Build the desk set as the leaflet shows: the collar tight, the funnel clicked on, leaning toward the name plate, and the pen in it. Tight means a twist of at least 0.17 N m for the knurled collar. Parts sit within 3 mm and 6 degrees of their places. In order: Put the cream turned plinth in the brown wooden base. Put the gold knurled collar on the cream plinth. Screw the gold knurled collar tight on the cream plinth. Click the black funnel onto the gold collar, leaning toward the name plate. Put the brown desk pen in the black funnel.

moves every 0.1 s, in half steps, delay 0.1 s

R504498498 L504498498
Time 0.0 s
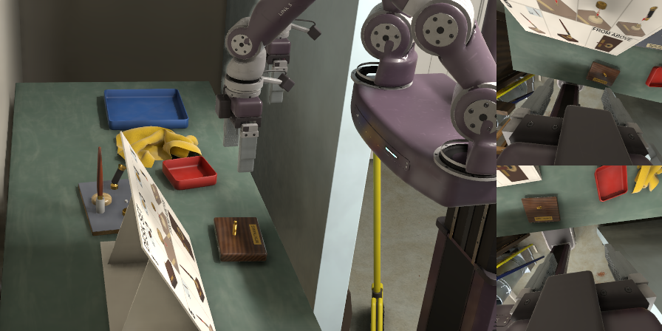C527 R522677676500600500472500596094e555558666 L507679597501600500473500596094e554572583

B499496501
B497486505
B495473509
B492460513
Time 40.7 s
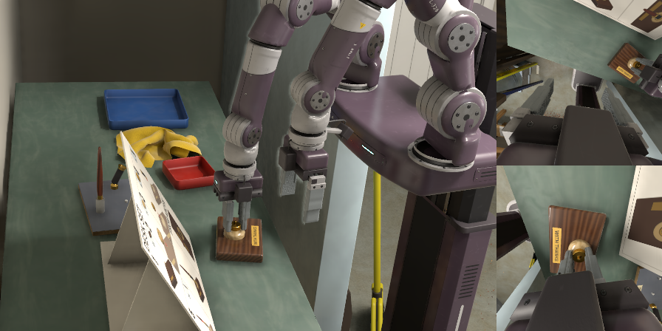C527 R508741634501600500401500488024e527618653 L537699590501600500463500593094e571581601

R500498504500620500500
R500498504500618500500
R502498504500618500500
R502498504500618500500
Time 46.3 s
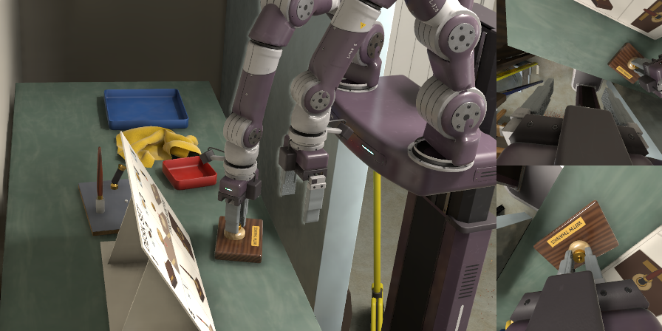C527 R508741634500600500438500421024e527618652 L538699590501600500463500593094e571581601

R496498502498618500500
R498498502500618500500
R498498504500618500500
R500498504500618500500
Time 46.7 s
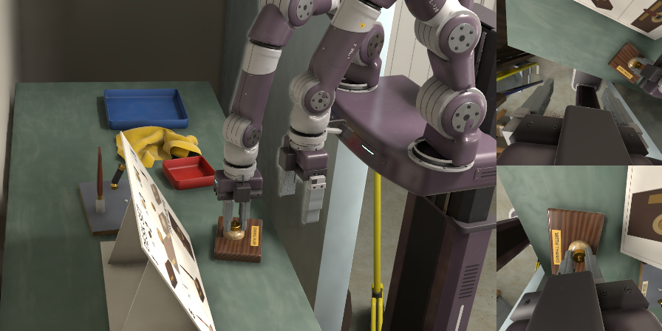C527 R508741634500600500400500496024e527618653 L537699590501600500463500593094e571581601

R500498504500618500500
R502498504500618500500
R502498506500618500500
R504498506500616498500
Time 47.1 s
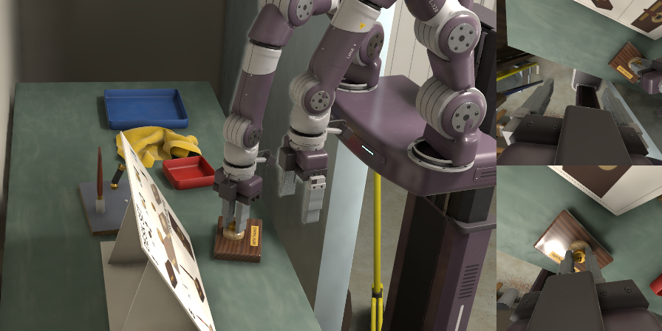C527 R508741634500600500434500575024e527618653 L537699590501600500463500593094e571581601

R504498506500614498500
R506498504500616500500
R506498504498616500500
R506498502498616498500
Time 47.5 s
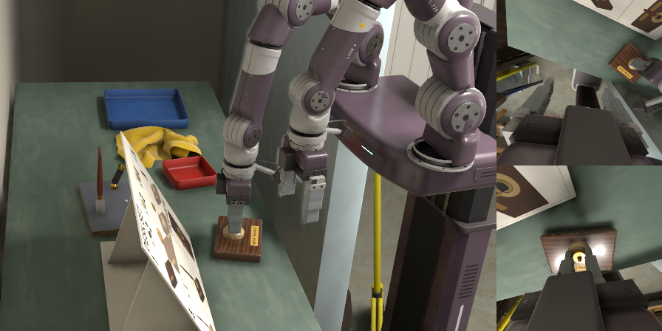C527 R508741634499600500515500599024e527618653 L537699590501600500463500593094e571581601

R506498502498616498500
R506498502500618500500
R504498502500618500500
R504498502500616500500
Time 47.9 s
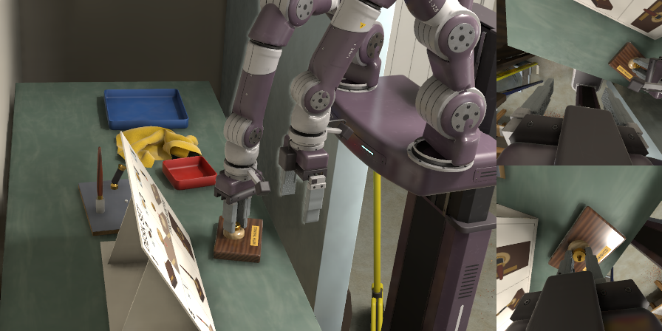C527 R508741634500600500586500552025e527618652 L538699590501600500463500593094e571581601

R504498502500616498500
R504498502500618500500
R504500502500610500500
R504500502500568500500
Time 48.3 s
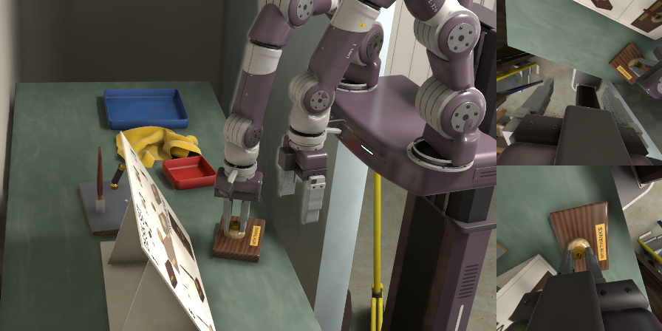C527 R508741634500600500595500468025e527618652 L537699590501600500463500593094e571581601

R502498502500524500500
hold
hold
hold
R504498502
